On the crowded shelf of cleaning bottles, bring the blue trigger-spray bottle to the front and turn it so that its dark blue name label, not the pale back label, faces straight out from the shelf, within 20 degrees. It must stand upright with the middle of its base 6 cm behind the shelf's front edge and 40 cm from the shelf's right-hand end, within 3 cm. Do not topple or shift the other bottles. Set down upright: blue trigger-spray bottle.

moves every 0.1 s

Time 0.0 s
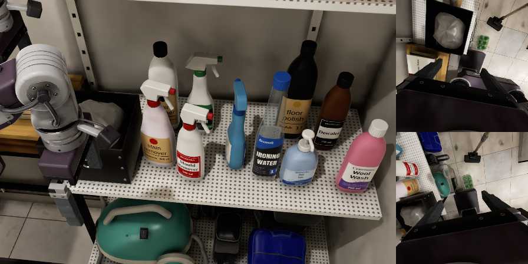C548 R450650350500600500490500400110e395609333 L405642413500600500490500400110e342585409

R499499499 L499499499
L503500498500500499500
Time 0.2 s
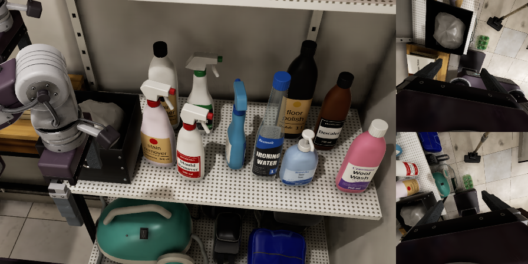C548 R450649350500600500490500400110e395609333 L405642413500600500490500400110e342585409

L510501495500500498500
L518502493500501496500
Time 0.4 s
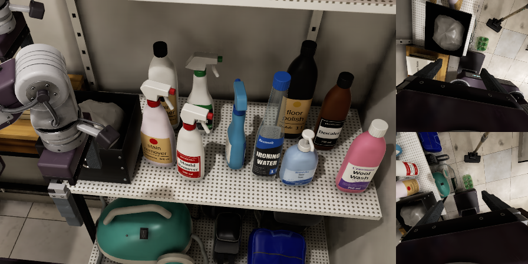C548 R449649350500600500490500400110e395609333 L408642411502600500490500400110e344585409

L525503490500501494500
L532504488500501493500
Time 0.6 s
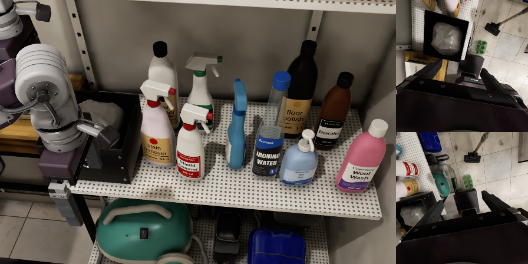C548 R450649350500600500490500400110e395609333 L414643409506600500489501401110e346585410

L539504487500501491500
L545505486500501490500
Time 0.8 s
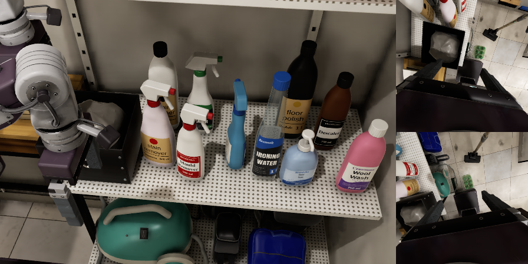C548 R450649350500600500490500400110e395609333 L423644406512599500489502401110e350585410

R499500500 L550506486500501489500
L554506488500502488500
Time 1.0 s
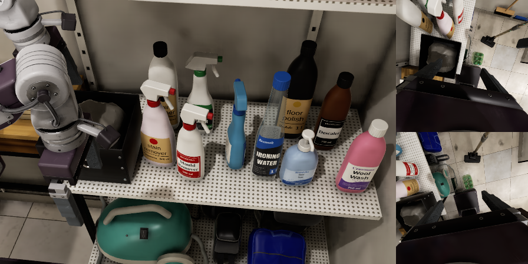C548 R450650350500600500490500400110e395609333 L433646403519598500488503401110e356585409

L555506491501502487500
L556505494502502487500
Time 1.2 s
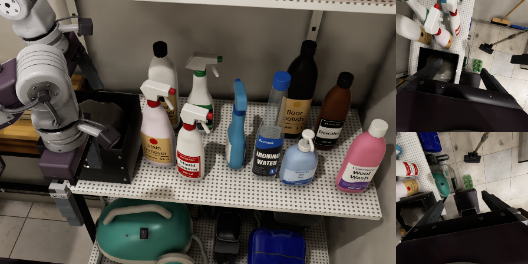C548 R450650350500600500490500400110e395609333 L445647402527596501487505401110e362585409

L556505496502502487500
L556505497502502487500
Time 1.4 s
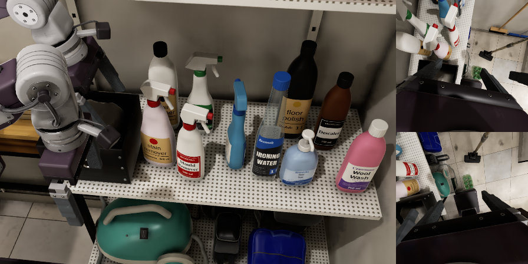C548 R450650350500600500490500400110e395609333 L457649401535594502486507401110e369587408

L556505499502501487500
L556506502503501487500
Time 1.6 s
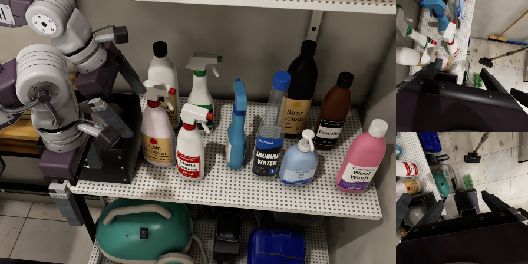C548 R450650350500600500490500400110e395609333 L469650401542591503486510401110e375588407

L555506503503501487500
L555507505503501487500
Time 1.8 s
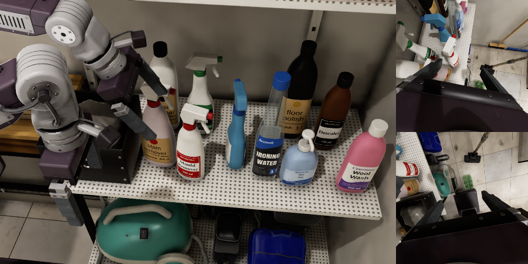C548 R450650350500600500490500400110e395609333 L481652401549587504486513402110e382591406

L555507507503501487500
L554508509503500488500
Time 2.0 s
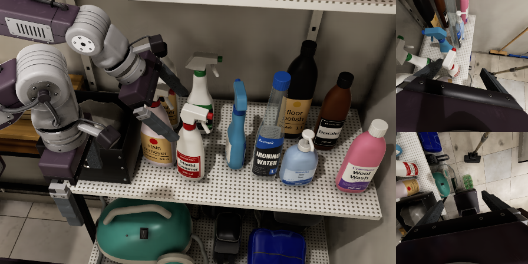C548 R450650350500600500490500400110e395609333 L493654403556583506486516402110e389595406

L553509511502500488500
L552509515502501488500
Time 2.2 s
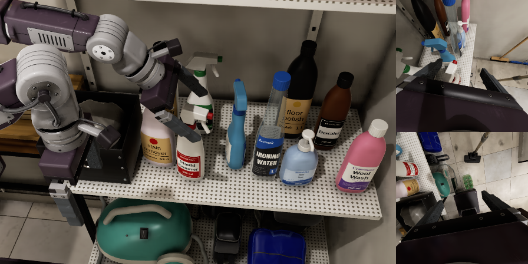C548 R450650350500600500490500400110e395609333 L504656405562578507488518402110e396599406

L550508518502502488500
L545505522501503488500
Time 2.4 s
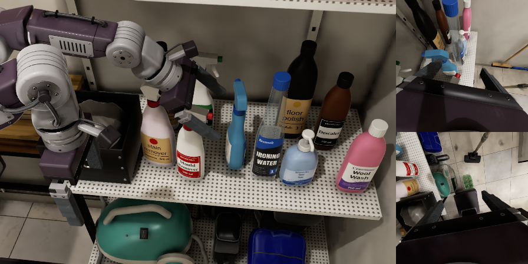C548 R450650350500600500490500400110e395609333 L514659408568573506487520403110e403605407

L539502526500505489500
L531499529499506490500
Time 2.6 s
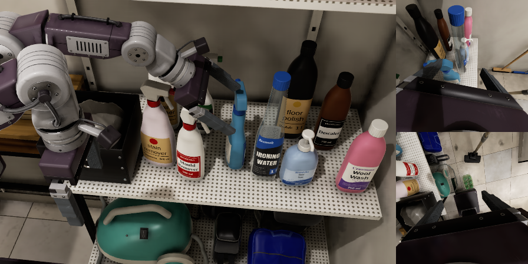C548 R450650350500600500490500400110e395609333 L522659414573569503485520403110e408610410

L524496530499507490500
L517493529499508491500
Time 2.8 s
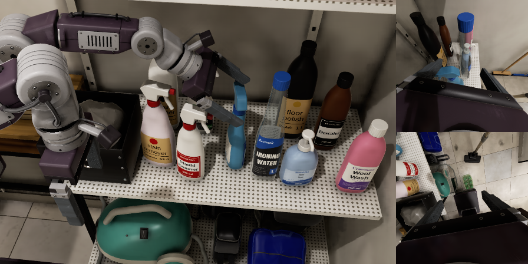C548 R450650350500600500490500400110e395609333 L527659420577564498481520404110e411614414

L512493526499508492500
L508493522498507493500
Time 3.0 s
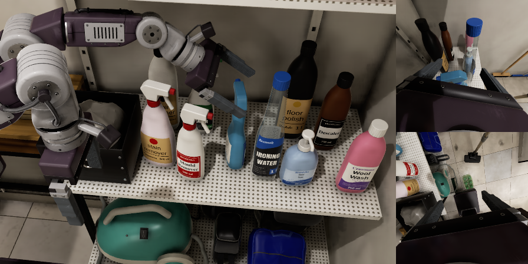C548 R450650350500600500490500400110e395609333 L530657425580560493476520405110e412617418

L505493519498506495500
L503493515499505496500
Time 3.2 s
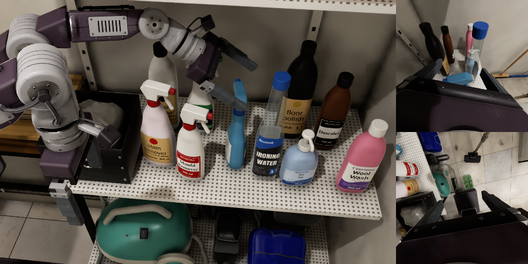C548 R450650350500600500490500400110e395609333 L531656429581558489473520406110e413619422

L501495510499503497500
L500496505499502497500
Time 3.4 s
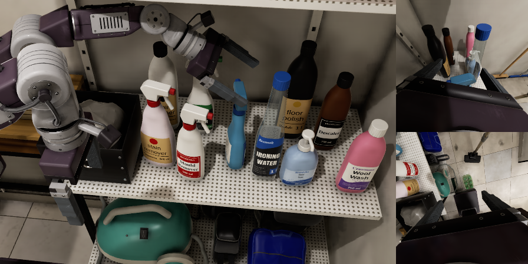C548 R450650350500600500490500400110e395609333 L531655431582556487471519406110e413621424

hold
hold
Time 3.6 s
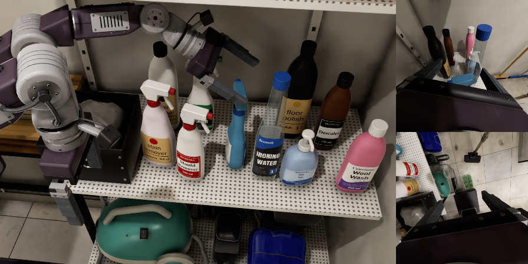C548 R450650350500600500490500400110e395609333 L531655432582555486471520406110e413621425

hold
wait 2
L497498499
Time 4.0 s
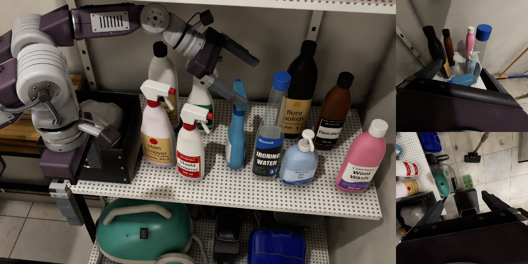C548 R450650350500600500490500400110e395609333 L532655431582555486471520406110e413621425

L497498498
hold
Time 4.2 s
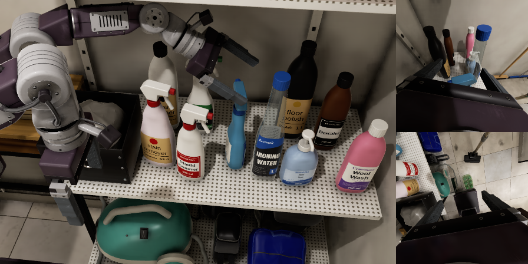C548 R450650350500600500490500400110e395609333 L531655431582555486471519406110e413620425

hold
hold
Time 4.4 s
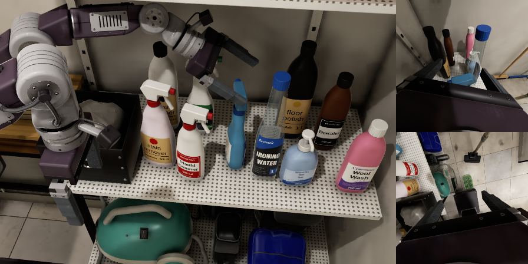C548 R450650350500600500490500400110e395609333 L531655431582555486471520406110e413620425

L499504499500499501500
L500510498499498501500
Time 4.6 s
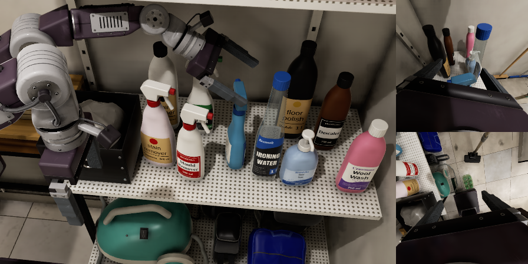C548 R450650350500600500490500400110e395609333 L531656431582556487472519406110e413620425

L502515498497498501500
L502519498497497501500
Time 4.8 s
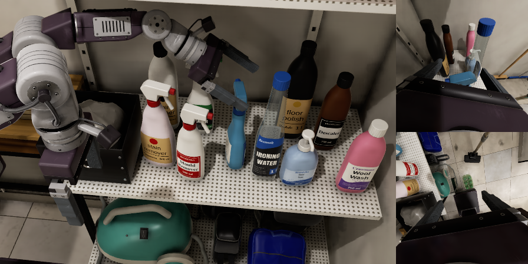C548 R450650350500600500490500400110e395609333 L532660431582556487473516405110e414622425

L501519499496496501500
L499518499496495501500
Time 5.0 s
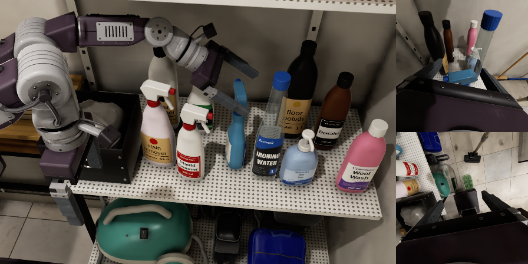C548 R450650350500600500490500400110e395609333 L533665431582556488476513404110e414623424

L497515500497495501500
L495511500498496500500
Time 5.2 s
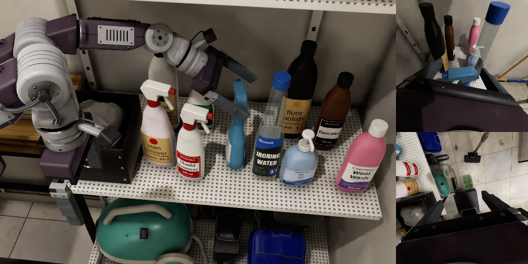C548 R450650350500600500490500400110e395609333 L532668431582557489480511403110e414622424

L495508499498498500500
L495505500
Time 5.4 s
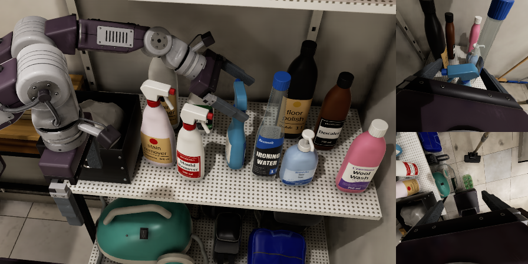C548 R450650350500600500490500400110e395609333 L531670431582556490481510402110e414621424

hold
hold
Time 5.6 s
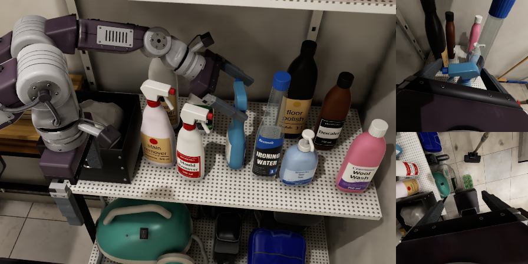C548 R450650350500600500490500400110e395609333 L531670431582556489481510402110e414621424

hold
L498499499500500500471
hold
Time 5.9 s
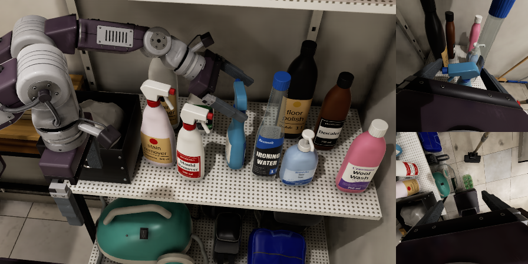C548 R450650350500600500490500400110e395609333 L531670431582557489481510402110e414621424

hold
hold
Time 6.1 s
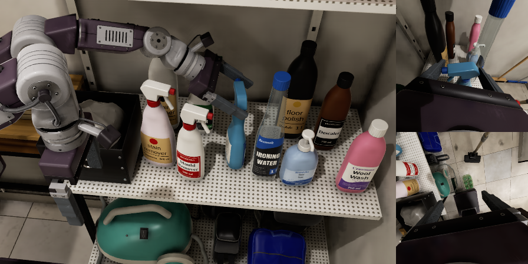C548 R450650350500600500490500400110e395609333 L531670431582557489481510402094e414621424

L499499499
hold
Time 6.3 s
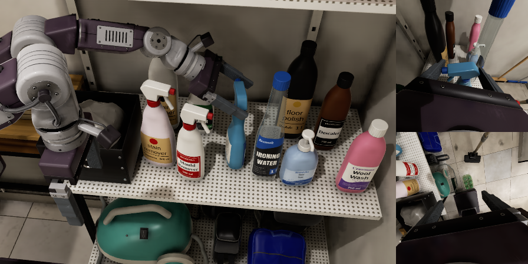C548 R450650350500600500490500400110e395609333 L531670431582557489481510402093e414621424

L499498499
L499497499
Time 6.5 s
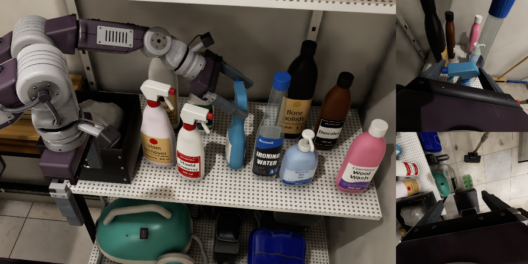C548 R450650350500600500490500400110e395609333 L531670431582557489481510402093e414621424

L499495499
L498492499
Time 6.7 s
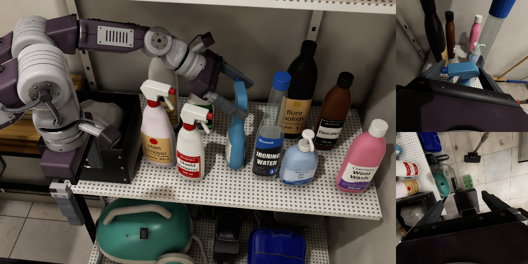C548 R450650350500600500490500400110e395609333 L531670431581557489481510402093e414621424

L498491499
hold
